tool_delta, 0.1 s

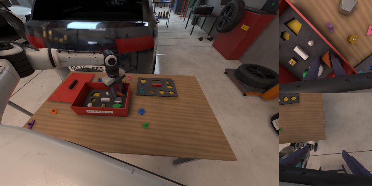R 442 188 64, 0 100 0, 96 0 -29, 128. L -142 489 414, 0 100 0, 62 0 79, 39. Base. Head 17 49. Camera 521, 0 76 65, 100 0 0

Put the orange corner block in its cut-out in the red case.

R500500500 L500500500500500500507 B500500500 E499500
